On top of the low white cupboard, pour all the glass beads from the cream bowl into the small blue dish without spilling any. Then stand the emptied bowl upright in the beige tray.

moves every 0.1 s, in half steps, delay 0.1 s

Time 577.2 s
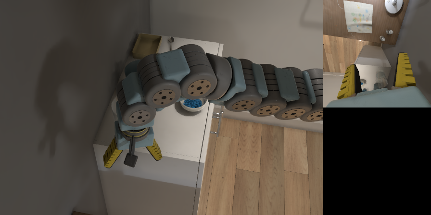C548 R482697385492600505403493478092e540644396

hold
B502500501
B508500503
B515499505
B523499508
B530499511
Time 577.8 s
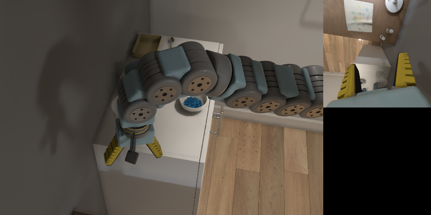C548 R482697389492600505403493476092e541644400

B537498514
B543497516
B548496518
B553495520
B558494521
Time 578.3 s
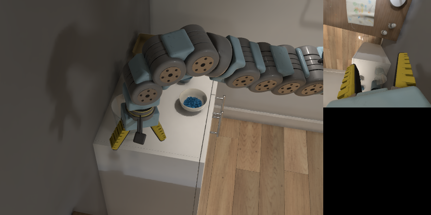C548 R485697403492600505405493470092e543644418

B562493523
B564491524
B566490525
B568489525
B568486525
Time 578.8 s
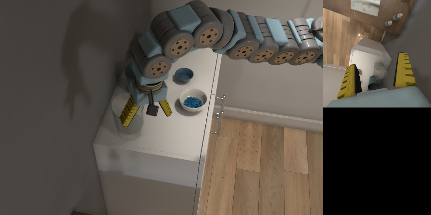C548 R490697424491600504408493461092e546644444

B567485525
B566485525
B564484524
B560483523
B556483522
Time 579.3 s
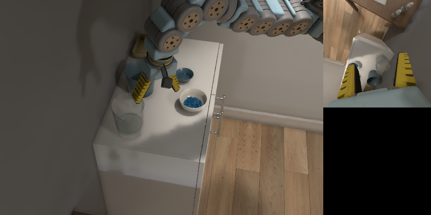C548 R497697445491600503412493453092e551644471

B552483520
B547484518
B541486516
B535487514
B529489512
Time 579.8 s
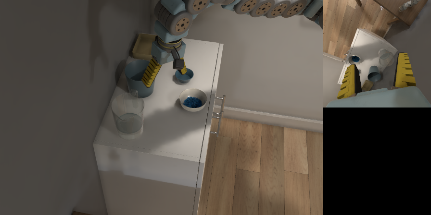C548 R503697460491600502416493447092e555644489

B523491509
B516493506
B509496504
hold
hold
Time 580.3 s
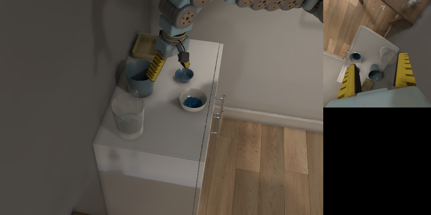C548 R505697464491600502417493445092e556644495

hold
hold
R484500475493508509460
R468500449486516519460
R459502434478526526460
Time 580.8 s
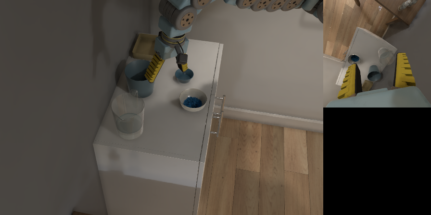C548 R501697459484599498414485451073e556645493

R457502434469534532460
R476504456476526524475
R493504483485514513500
R496502496489508507500
R496500496491506507500
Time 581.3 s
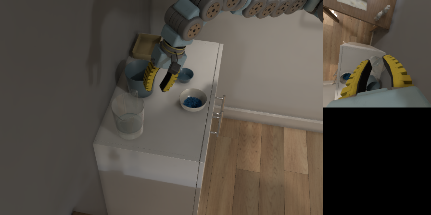C548 R495698449466593487411464473031e560652493

R497500492492506505500e510594447
R498508498492510503500e515590439
R500516506492514503500e519576443
R502518504492514503500e520558453
R498512500494512503500e515536463
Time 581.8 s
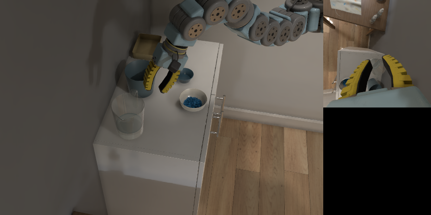C548 R495699449461590482411458483031e564670482

R496506498496508504500e513524469
R498506496494508503500e514522475
R500510500492512503500e517528469
R504514504487520507500e530538452
R505520508481526508500e540546447
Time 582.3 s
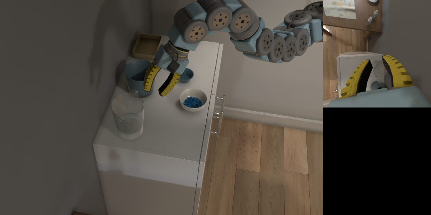C548 R495701449454586479412453498031e569678472

R505524510479528506500e542546451
R503528514477536508500
R503540518469550508500
R506552523465560505500
R510556529470560504500e550558452
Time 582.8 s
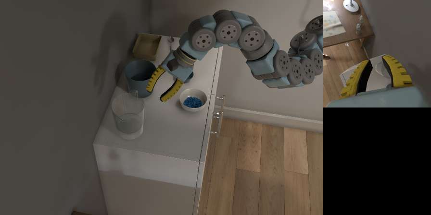C548 R496711454440577478424454545031e582692460

R513560533474558502500
R519564540478558500500
R528574548480560498500
R538578555484562499500
R545586564488562497500
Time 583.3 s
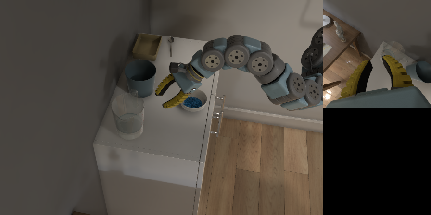C548 R503730466434575497462470587031e595707451

R551584566494558498500e539592493
R559584567498556498500e540590497
R564578572502556498500e546572498
R567578570506552497500
R563566565508546499500
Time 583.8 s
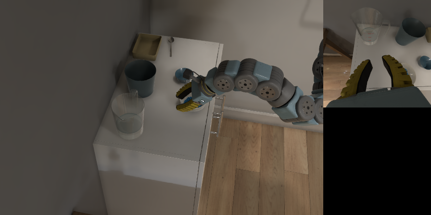C548 R520753486441576528510472596031e607728451

R559556559510538501500
R550542548510530501500
R533526533508520501500
R519514518504512498500
R509506509
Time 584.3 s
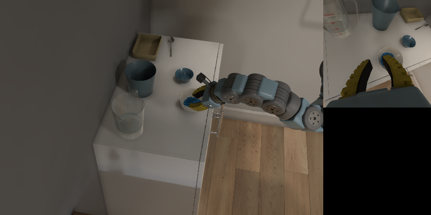C548 R532763497450573546532466588031e615738453

R500502502
hold
hold
hold
R493516507
R485532515
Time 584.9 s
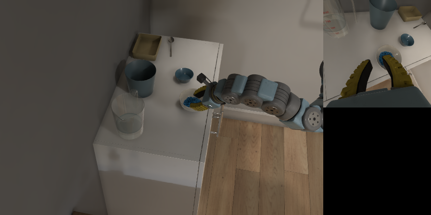C548 R531764498451573547533466588031e614738454

R484540519
R489544515
R493544515
R493540513
R495534512
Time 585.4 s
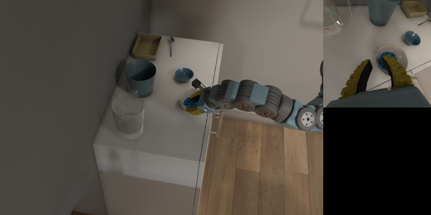C548 R528776502451574547533465588031e613744459

R497532510
R499524508
R502516506
R500508502
hold
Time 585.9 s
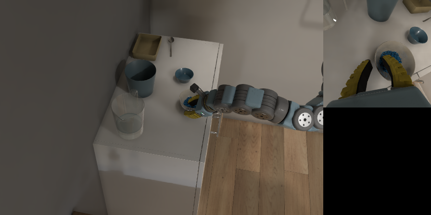C548 R528783504451574547533466588031e614747461

hold
hold
R500486496
R503472492
R503458486
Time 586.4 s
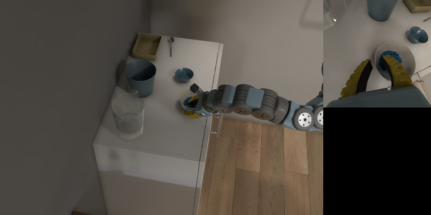C548 R527780504451573547532466588031e614746460

R505448482
R511442483
R515444487
R514458497e503476482
R510474501
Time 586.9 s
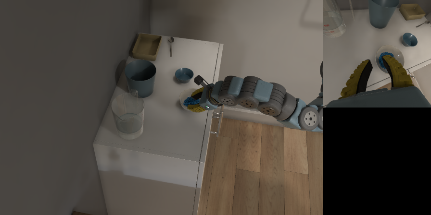C548 R531766500450574546532466588031e614738454

R506488502
R502496502
hold
hold
R490514501
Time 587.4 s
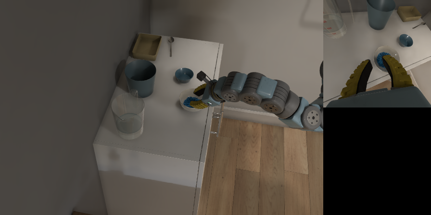C548 R532764500451574547533466588031e614738454

R482532503
R483542507
R489546507
R493544509
R493540509
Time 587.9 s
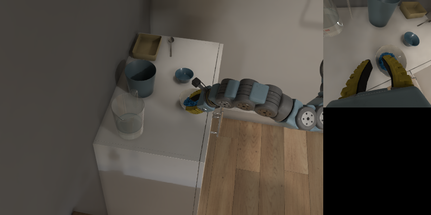C548 R528775502451573547533465588031e613743458

R495536508
R499532508
R502524506
R500514506
R500506502
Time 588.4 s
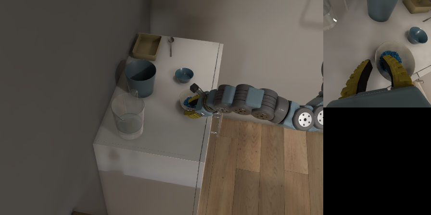C548 R527782504451573547533466588031e613747461

R500502500
hold
hold
R500500500500500500469
hold
hold
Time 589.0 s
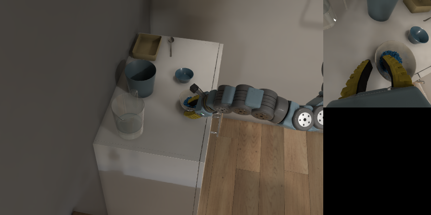C548 R527782504451574547533466588028e614747461

hold
hold
hold
hold
hold
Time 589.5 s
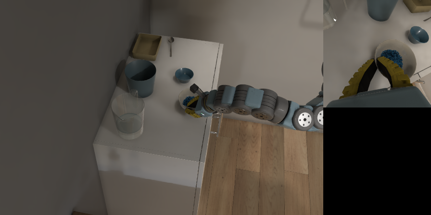C548 R527783504451574547533466588002e614747461

hold
hold
R500498500
R500492500
R500482500
R500470502
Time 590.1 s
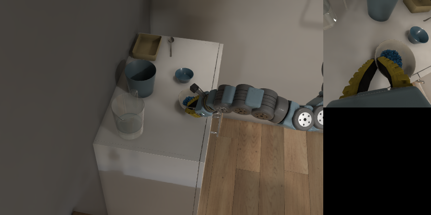C548 R527781504451574546533466588002e613746460

R500462502
R498462506502500500500
R497464512
R497472516
R495480514
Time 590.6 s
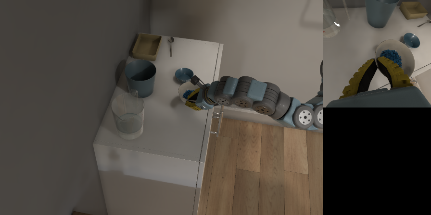C548 R527772506450573546532466588002e611742460

R497490508
hold
hold
hold
R491492513496508500500
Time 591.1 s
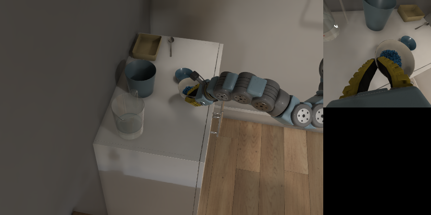C548 R527770508451573547533466588002e610741460

R482486529490516501500
R472480542484520505500
R474482548477524506500
R474480548475524508500
R474480544473520508500
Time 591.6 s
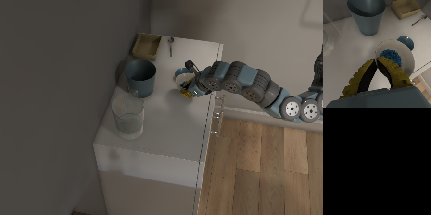C548 R521766517456578544550480585002e597735468

R479484540471518508500
R481486539471518510500
R483488537471516514500
R483488535469512515500
R485486533469512515500
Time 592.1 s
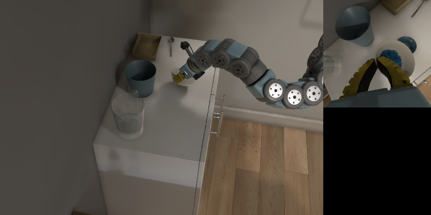C548 R515762528454584528564510576002e588727480

R487486533471512516500
R492490529470510518500e496494546
R494490528470508518500e500502548
R494490526470508518500e502502546
R494492524472508520500e509512543
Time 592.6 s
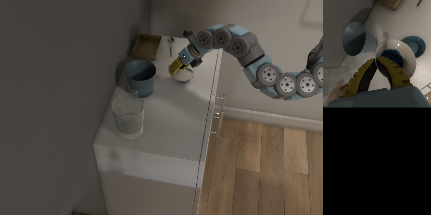C548 R512759537442581509567541562001e587725493

R498492520474506518500e511512537
R501492514479504514500e510508529
R497492508487502511500e508512521
R500498506493502507500e507512513
R500498502
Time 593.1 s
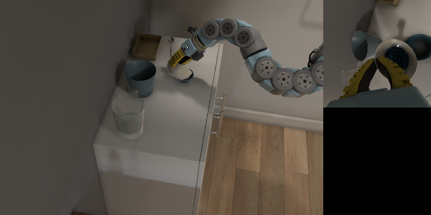C548 R512757541431572497562561549001e589729500

hold
hold
hold
R500500500
hold
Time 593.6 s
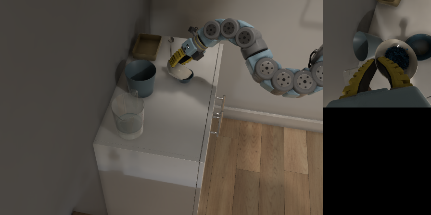C548 R512757541430572496562562548001e589729500

hold
hold
hold
R503498506487498507500
R509498515477498516500e515512535
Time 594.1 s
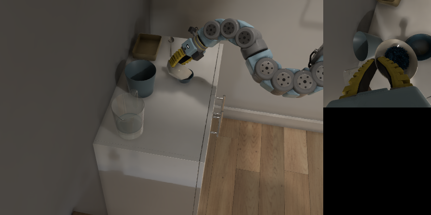C548 R512757541430571495561563548001e590729501

R512498521474498518500e522526544
R512500519476498518500e522530544
R508500519478498518500e523528538
R509500515479498516500e517520534
R509500513483500513500e514514523
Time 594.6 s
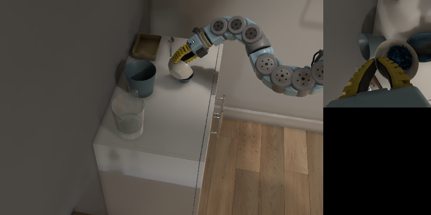C548 R514757546419555480548582532001e596736512

R509498511487500511500e512514519
R507496511489500509500e511514517
R505496508491500507500e509514517
R503498506491500507500
R505500506491500507500
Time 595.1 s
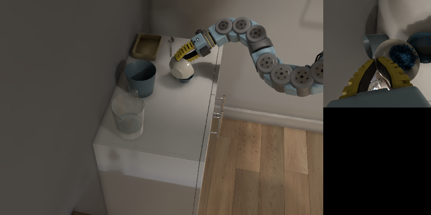C548 R516757548414545474540589522001e599739516

R505500506491500507500
R505500506492498505500e509512515
R503500506492498505500
R503500508491500507500e511516513
R505500506491500507500e511516511
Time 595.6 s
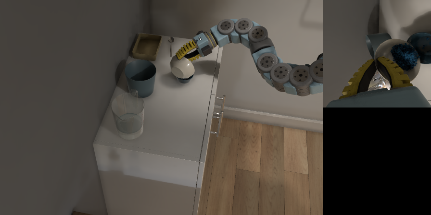C548 R517757550412536470534593514001e601742520

R507498509491500507500
R505496508491500507500
R503496508493500507500
R503498508493500507500
R505498508491500507500e511514511
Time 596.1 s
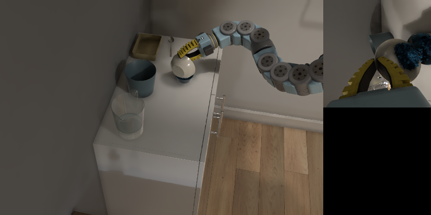C548 R519757552410528467527596507001e602744523

R505500506492500505500e513518513
R505500506491500507500
R505498508491500507500
R505498508491500507500
R503498506491500507500
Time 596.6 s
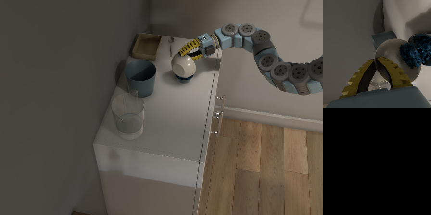C548 R520756554408519466520598499001e605748526

R505500506492500505500
R505500506492500505500
R505500508491500507500
R505500508491502507500
R505500508491502507500
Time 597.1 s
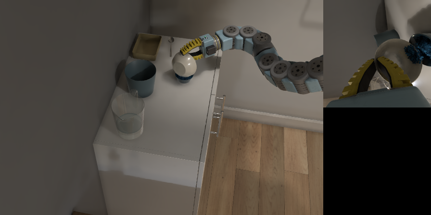C548 R522756556407510465514599491001e606749528

R505500508487500511500
R509502513485500513500
R511502515485500513500
R511502515485500513500
R509502513485500511500
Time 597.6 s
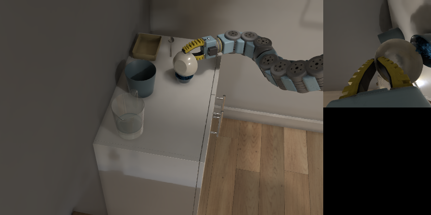C548 R524757559407494465503597478001e609754531

R507502511487500509500
R503502506
hold
hold
hold
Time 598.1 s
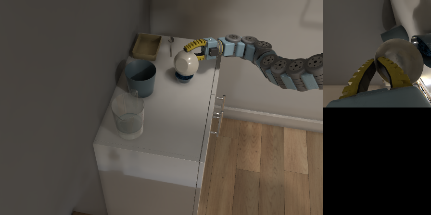C548 R525757561407487465498596471001e610755533

hold
hold
R500498500
R498494496508498497500
R497488492519496494500
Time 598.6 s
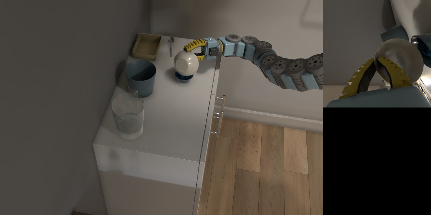C548 R525757561407488465498596472001e609755533

R493484487531492490500
R489482485539490485500
R483482493544490482500
R474488498548488482500
R465492511550488482500
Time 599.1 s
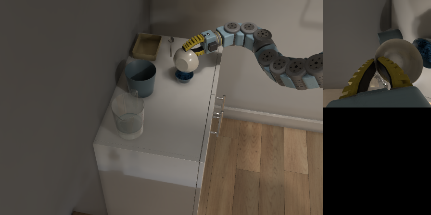C548 R522753559410514458513599507001e605746536

R458498521550490480500
R453502530550492480500
R449506538550494482500
R446512548552496482500
R444516552552494482500
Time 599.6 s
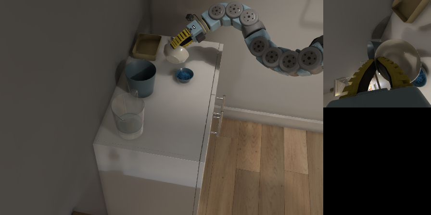C548 R509754567420549466527580553001e595737548

R443516554552494482500
R443514558554496482500
R445518554554496482500
R447518558553496484500
R451522554553496484500
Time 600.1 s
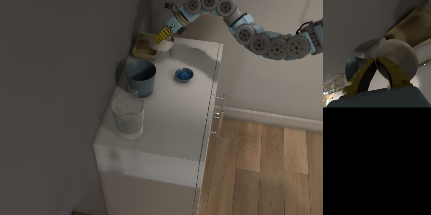C548 R493759582433573492532539586001e580727556

R456522553555496486500
R464526543555494486500
R473532538553494486500
R484534529549496488500
R492530519543496489500
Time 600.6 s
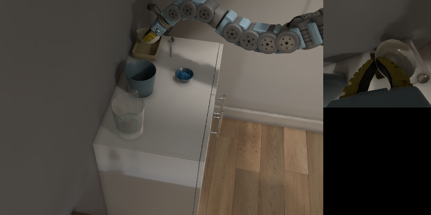C548 R482766595442578526527489596001e569724550

R501530510531496492500
R502520504520498496500
R504512502510500497500
R502506500504500498500
hold
